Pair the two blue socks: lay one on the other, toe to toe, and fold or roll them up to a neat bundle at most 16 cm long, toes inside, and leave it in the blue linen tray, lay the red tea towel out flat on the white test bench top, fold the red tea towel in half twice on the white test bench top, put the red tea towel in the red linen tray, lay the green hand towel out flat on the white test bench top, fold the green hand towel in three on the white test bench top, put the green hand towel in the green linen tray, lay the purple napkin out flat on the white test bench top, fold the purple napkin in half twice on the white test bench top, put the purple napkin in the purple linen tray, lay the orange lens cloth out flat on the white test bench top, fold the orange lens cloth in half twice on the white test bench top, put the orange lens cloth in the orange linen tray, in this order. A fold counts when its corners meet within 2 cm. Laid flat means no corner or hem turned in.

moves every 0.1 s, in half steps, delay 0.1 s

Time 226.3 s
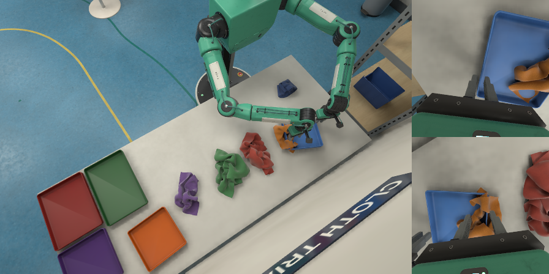C569 R615782359508599491407504463045e522745388 L658790388503600503401504487017e672715476

R474488516502470504500 L490490498498500508500
R472488514502470504500 L488492498498500508496
R474490516502468504500 L486494498496500510500
R474490514502470504504 L486494498496500510500
R474488514502470504500 L486496500498500510500
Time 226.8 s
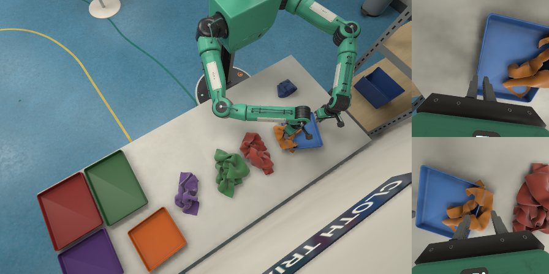C569 R608779363506600495423502436053e514743385 L654788386495600500401495487013e673715477

R472488514502470504500 L486496500498500510496
R472488514502470504500 L488496498496500510500
R474488516502468504504 L486494498496502510500
R474488514502470504500 L486494498498502510500
R474488514502470504500 L486494498498500510493e496504498
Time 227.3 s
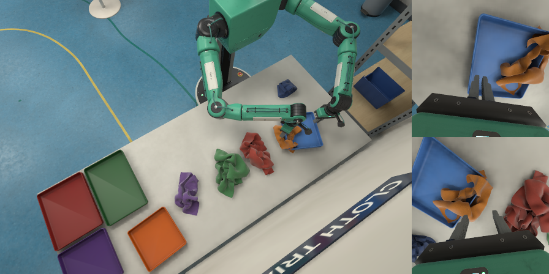C569 R601777366504600498444501417057e508742384 L651787386486599498402486488007e674718478

R474488514502470504500 L486496498496500510500
R474490514502470504503 L488494498496500510500
R478492512502476502500 L490496500498500508500
R484492508500484502500 L492496498498500506500
R492494506500492502500
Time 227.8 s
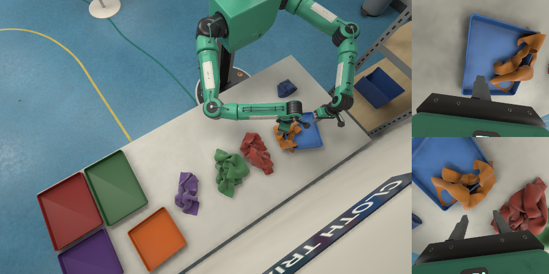C569 R594774369501600500466501406060e504740383 L648786385478597496403478489000e674719478

L498498502
hold
R498498502500500500500
hold
hold
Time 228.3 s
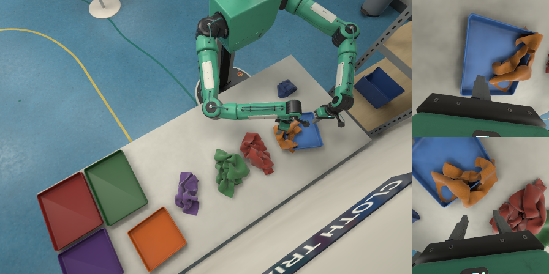C569 R594774370500600500469500405060e504740383 L648786384477597495403477489000e675719478

hold
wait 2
R504504498500492498500 L494500496
R506512496500486496503 L486502490
R510520492500478494500 L478506480
R514526490498470492494 L474508474
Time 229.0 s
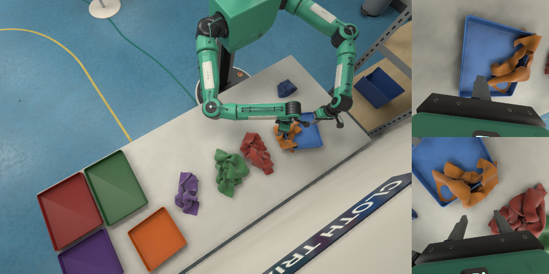C569 R595777368503600501478501402063e504741383 L645787382477597496403477489000e672720476

R514528488498468492500 L470510470
R514528488498468492500 L470508470
R516528488498468492500 L468508470
R514532490498470492500 L470508472
R510540494500480494500 L474514476
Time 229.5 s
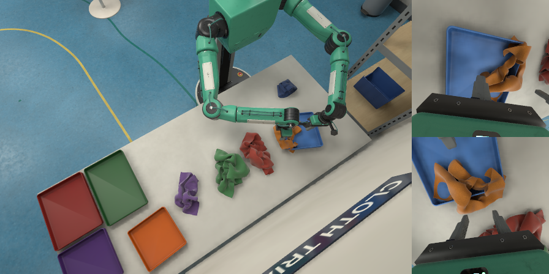C569 R600785365510600501508501400057e504744384 L637790373477597496403477489000e662722467

R508548498500490498500e506516504 L480522480e462512472
R506552500 L488532488
R506550502 L496534494
R504542504 L498532498
R504532504 L498522500
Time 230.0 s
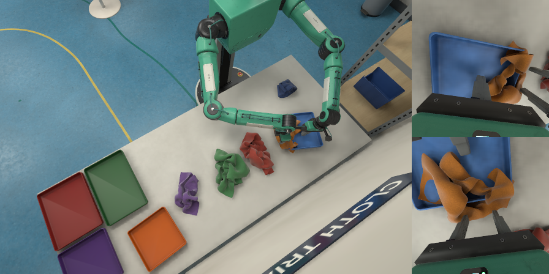C569 R601799364510599502512501401057e505749386 L634799369477597496403477489000e656727463

R500516502 L500510502
R500504502500500500497 L500502504
hold
hold
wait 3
R500496502498500500505
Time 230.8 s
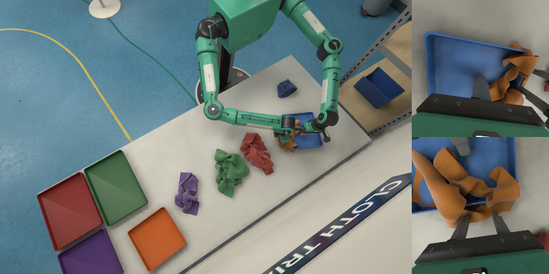C569 R601801364510599502512501401054e505750386 L634800369477597496403477489000e656728463

hold
R500498502 L500498502
R500502502500500500497 L500500502
R500504502 L498502502
R500504502 L498504504
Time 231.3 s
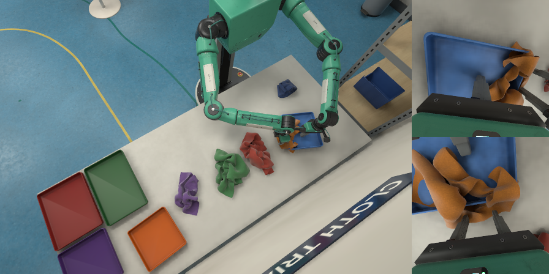C569 R601801364510599501512500401056e505750386 L634801369477597496403477489000e656728463

R500502504 L498502504
R500502504 L498502502
R500502502 L498502502
R500504502 L498504502
R500504502
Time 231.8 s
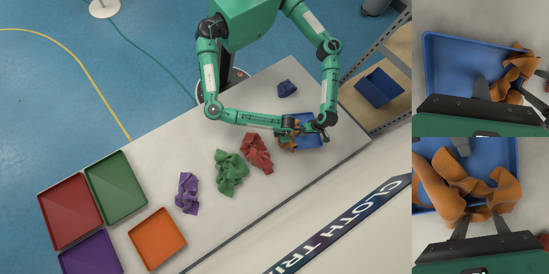C569 R602803364510599501512500401056e505751386 L634801369477597495403477489000e655729463

R500504502
hold
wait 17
R500504502500500500490
R500504504
R498504506500500500490
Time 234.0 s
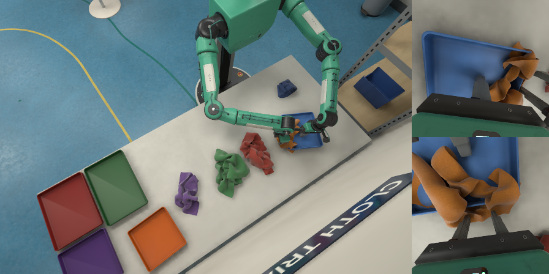C569 R602803364510599502512501401046e505751386 L634801369477597496403477489000e655729463

R498504508500500500490
R498504508500500500490
R498504510500500500490
R498504510500500500490
R498504510500500500490
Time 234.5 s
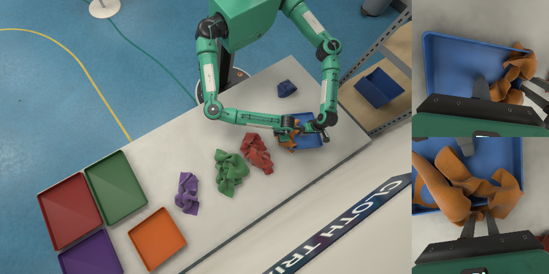C569 R601803366511599502513501401020e505751387 L634801369477597496403477489000e655729463

R498504508500500500490
R498504508500500500492
R500504508500500500495
hold
hold
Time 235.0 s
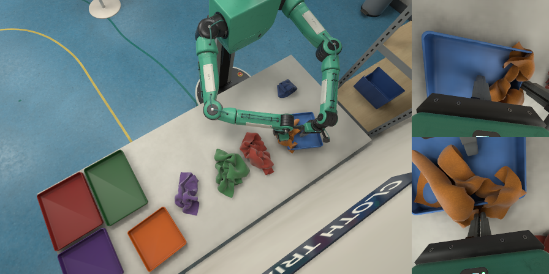C569 R601803367511599502512500401004e504752387 L634801369477597496403477489000e655729463

hold
hold
hold
R500498502
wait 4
R500498502
hold
hold
hold
R500498502500500500505
hold
hold
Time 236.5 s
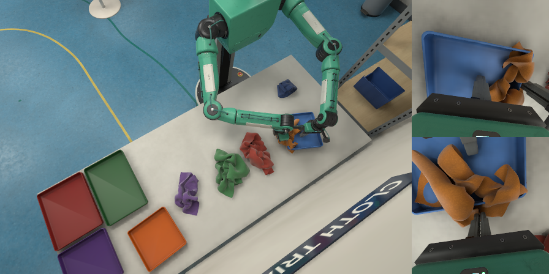C569 R601802367511599502512501401005e504752387 L634801369477597496403477489000e655729463

hold
R500500502500500500495
hold
hold
hold
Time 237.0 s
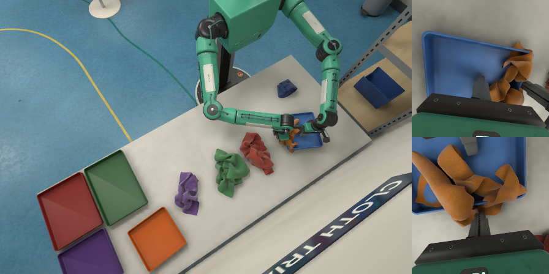C569 R601802367511599502512501401002e504752387 L634801369477597496403477489000e655729463

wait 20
R502500502
R504498504
R504492504
R506486504
R506484502
R508482502
R508480504
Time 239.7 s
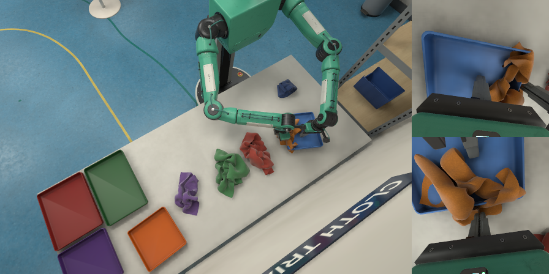C569 R602801368510599502512501401002e505751386 L634801369477597496403477489000e655729463

R510478504
R510476504
R510476504
R510478504
R512482502
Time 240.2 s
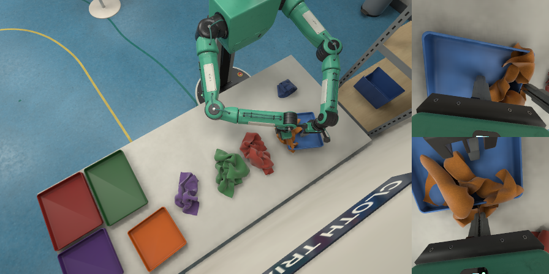C569 R603797368509600502512501401002e507749386 L635801369478597496403478489000e655728463

R508488502
hold
hold
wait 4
R500496502
R498494502
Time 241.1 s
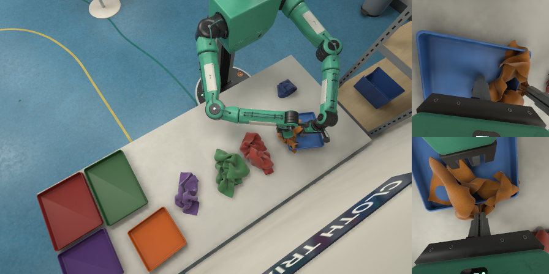C569 R604795368510599502512501401002e507749386 L635801369478597496403477489000e655729463

R494490500
R492488500
R492488500
R494490502
hold
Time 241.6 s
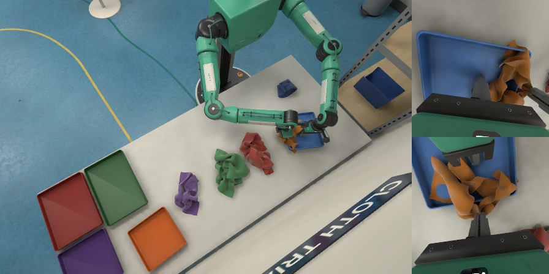C569 R602793368511599502512501401002e505748385 L634801369477597496403477489000e655729463

R500496502
hold
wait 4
R498494502
R496492502
R494490500
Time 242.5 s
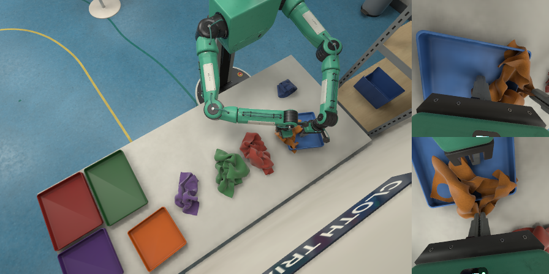C569 R602792368511599502512501401002e505748385 L634801369477597496403477489000e655729463

R492488500
R492488500
R494488502
hold
hold
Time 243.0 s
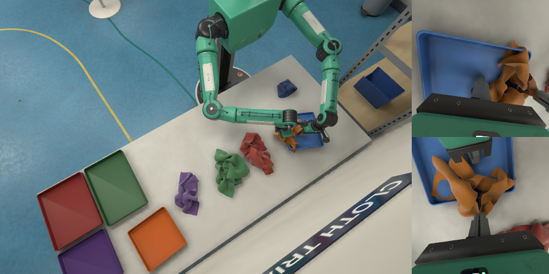C569 R601790368511599502512501401002e504747385 L634801369477597496403477489000e655729463

hold
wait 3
R496494500
R494492500
R494488502
R492484502
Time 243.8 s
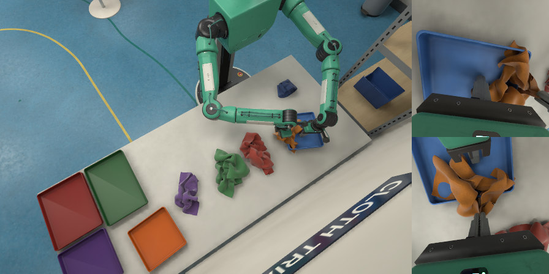C569 R600790367511599502512501401002e503747385 L634801369477597496403476489000e655729463

R492484500
R492486500
hold
hold
hold
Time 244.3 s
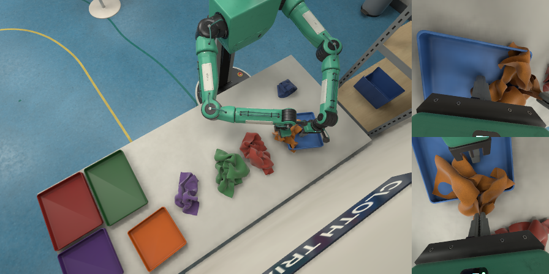C569 R599788368511599502512501401002e502746384 L633801369476597495404476489000e655728463

hold
hold
hold
R496490500
R494486500
R490484500
